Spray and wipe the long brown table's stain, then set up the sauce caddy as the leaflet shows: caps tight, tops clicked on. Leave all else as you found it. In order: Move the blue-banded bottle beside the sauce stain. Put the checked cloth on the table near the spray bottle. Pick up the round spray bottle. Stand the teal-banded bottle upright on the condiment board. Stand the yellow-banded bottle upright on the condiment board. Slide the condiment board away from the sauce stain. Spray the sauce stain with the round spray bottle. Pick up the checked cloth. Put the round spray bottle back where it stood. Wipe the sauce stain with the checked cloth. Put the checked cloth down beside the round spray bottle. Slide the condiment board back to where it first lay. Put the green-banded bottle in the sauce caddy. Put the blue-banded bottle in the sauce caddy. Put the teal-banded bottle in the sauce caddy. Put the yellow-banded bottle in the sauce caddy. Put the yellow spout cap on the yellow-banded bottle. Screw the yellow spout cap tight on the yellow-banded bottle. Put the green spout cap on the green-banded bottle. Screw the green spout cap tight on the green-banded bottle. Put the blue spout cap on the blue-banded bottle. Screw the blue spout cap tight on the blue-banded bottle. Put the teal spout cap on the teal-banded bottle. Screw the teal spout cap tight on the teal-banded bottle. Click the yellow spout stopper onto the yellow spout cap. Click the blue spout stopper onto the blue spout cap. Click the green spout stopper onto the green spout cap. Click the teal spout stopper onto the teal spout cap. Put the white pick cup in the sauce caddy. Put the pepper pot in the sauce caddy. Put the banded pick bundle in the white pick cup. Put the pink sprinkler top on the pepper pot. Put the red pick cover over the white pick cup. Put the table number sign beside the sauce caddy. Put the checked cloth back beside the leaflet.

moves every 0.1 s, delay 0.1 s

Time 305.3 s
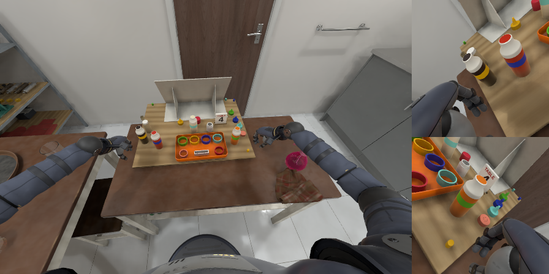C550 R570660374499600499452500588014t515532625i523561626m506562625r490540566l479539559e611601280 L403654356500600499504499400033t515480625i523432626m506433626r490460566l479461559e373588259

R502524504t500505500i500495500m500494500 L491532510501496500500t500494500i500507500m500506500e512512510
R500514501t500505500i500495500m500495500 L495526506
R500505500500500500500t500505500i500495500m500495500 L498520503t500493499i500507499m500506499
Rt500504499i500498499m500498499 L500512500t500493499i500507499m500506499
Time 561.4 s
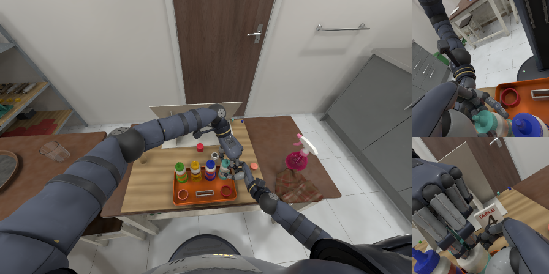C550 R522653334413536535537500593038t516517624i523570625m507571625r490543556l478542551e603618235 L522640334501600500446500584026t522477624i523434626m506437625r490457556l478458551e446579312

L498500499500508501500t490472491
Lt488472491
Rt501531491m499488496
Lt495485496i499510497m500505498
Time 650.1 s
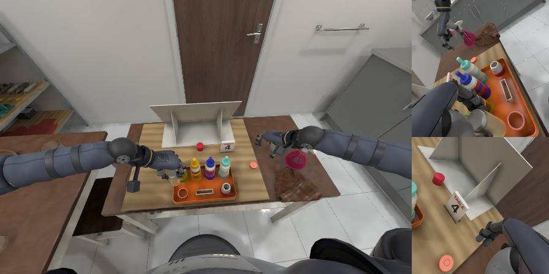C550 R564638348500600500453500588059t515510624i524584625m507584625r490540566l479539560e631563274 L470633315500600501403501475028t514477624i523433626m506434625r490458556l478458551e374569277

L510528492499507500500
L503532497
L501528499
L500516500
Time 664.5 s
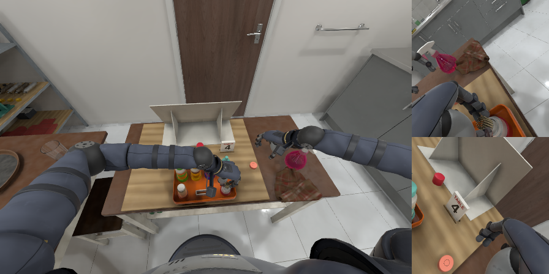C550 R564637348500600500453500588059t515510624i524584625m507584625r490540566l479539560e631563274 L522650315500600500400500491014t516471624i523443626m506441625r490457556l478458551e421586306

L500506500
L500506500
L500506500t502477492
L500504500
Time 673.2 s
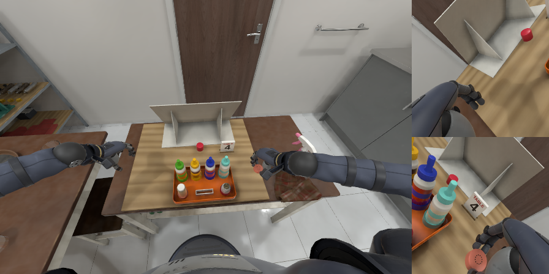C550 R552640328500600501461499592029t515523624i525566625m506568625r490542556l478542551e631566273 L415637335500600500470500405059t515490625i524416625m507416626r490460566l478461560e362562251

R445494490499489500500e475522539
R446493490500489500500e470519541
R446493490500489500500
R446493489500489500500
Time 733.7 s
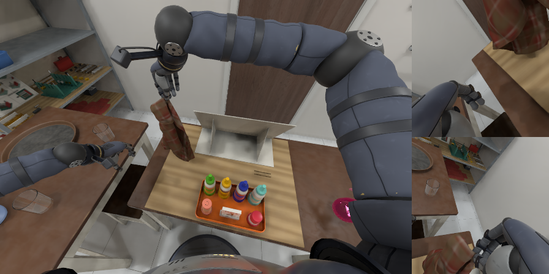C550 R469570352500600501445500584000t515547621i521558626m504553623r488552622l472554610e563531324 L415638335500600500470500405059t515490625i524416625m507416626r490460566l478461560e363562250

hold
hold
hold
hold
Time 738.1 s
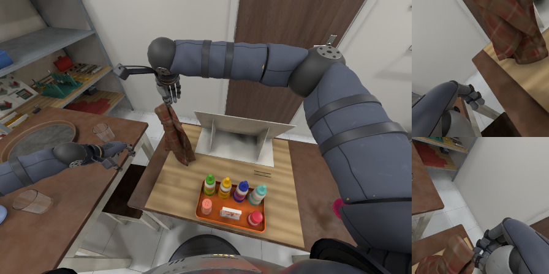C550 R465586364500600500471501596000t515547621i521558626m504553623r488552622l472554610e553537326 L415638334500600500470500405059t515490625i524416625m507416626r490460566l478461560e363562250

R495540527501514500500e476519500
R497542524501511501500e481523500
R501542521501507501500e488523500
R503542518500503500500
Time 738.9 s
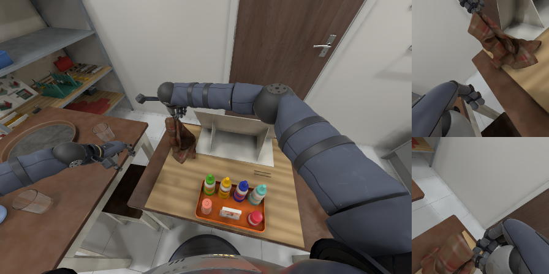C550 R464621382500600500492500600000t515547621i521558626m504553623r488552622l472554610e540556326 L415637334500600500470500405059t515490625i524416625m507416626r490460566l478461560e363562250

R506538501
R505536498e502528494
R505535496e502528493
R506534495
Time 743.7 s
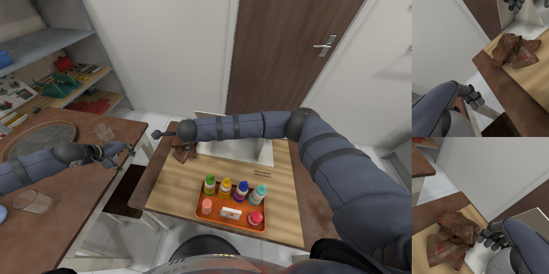C550 R480629352500600501488499599059t515510625i521584625m504584625r487585622l472587609e563572324 L415638335500600500470500405059t515490625i524416625m507416626r490460566l478461560e363562250

R524462476499491500500t500499500i500502500m500501500r500501500l500501500
R533469477499491499500
R539476478499491499500t500498500i500502500m500502500r500502500
R544484479499490500500l500501500e552486483
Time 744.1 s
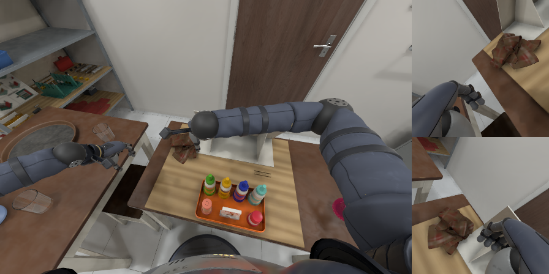C550 R492614342500600501476499597061t515509625i521585625m504585625r487585622l472588609e577565323 L415638335500600500470500405059t515490625i524416625m507416626r490460566l478461560e363562250

R547490480499490500500t500497500i500502500m500502500r500502500l501501500e555487477
R549494481500491500500t500498500
R549495481500492500500t500498500i500502500m500502500r500502500l501501500
R549495481499492500500l500502500
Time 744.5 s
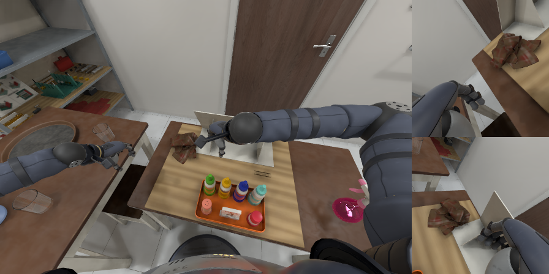C550 R512610334500600501463499593065t515507625i521587625m504587625r487587622l473589609e599560314 L415638334500600500470500405059t515490625i524416625m507416626r490460566l478461560e363562250

R549495481499491499500t500498500i500502500m500502500r500502500l500502499
R549495482499491499500
R545495483500492500500
R528497490
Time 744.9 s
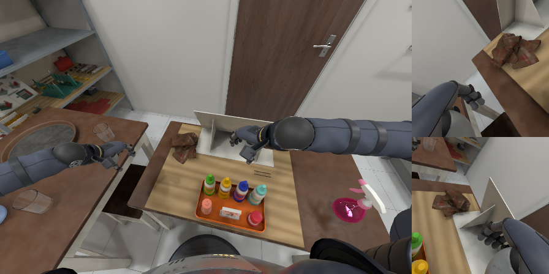C550 R532608326500600500452500587069t515505625i521589625m504589625r487589622l474588609e622557293 L415638334500600500470500405059t515490625i524416625m507416626r490460566l478461560e363562250

R510499497l499504499
hold
hold
hold
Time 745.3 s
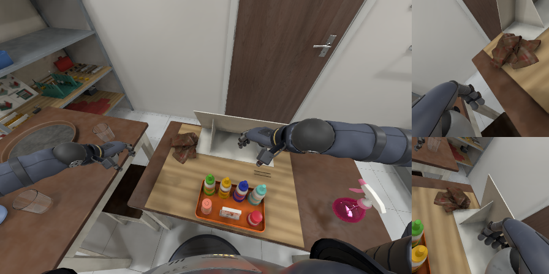C550 R537607324500600501449499586069t515505625i521589625m504589625r487590622l473591609e629556282 L415638334500600500470500405059t515490625i524416625m507416626r490460566l478461560e363562250

hold
R501499499
hold
R500500500499499500500
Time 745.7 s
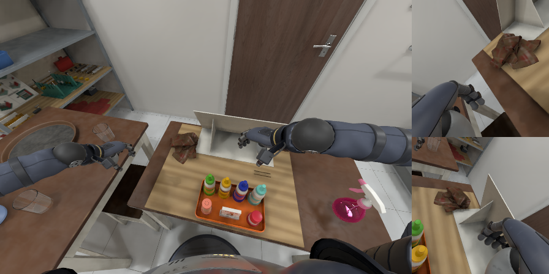C550 R537607324500600501450500586069t515505625i521589625m504589625r487590622l473592608e628556283 L415638335500600500470500405059t515490625i524416625m507416626r490460566l478461560e363562251

hold
R501500500500500500500
hold
R500500499
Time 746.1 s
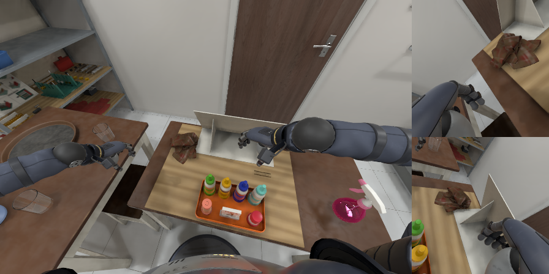C550 R537607324500600500449500586069t515505625i521589625m504589625r487590622l473592608e628555282 L415638335500600500470500405059t515490625i524416625m507416626r490460566l478461560e363562251

hold
hold
hold
hold
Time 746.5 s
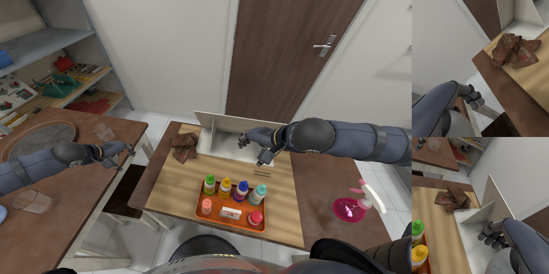C550 R537607324500600500449500586069t515505625i521589625m504589625r487590622l473592608e629555282 L415638335500600500470500405059t515490625i524416625m507416626r490460566l478461560e363562250

hold
hold
hold
hold
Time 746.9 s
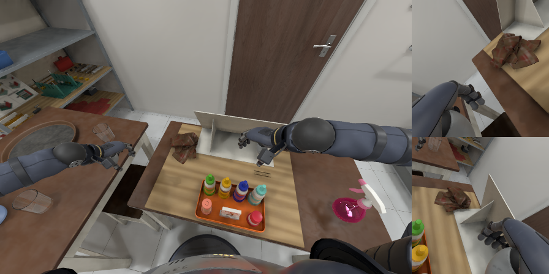C550 R537607324500600500449500586069t515505625i521589625m504589625r487590622l473592608e628555282 L415638335500600500470500405059t515490625i524416625m507416626r490460566l478461560e363562251

done
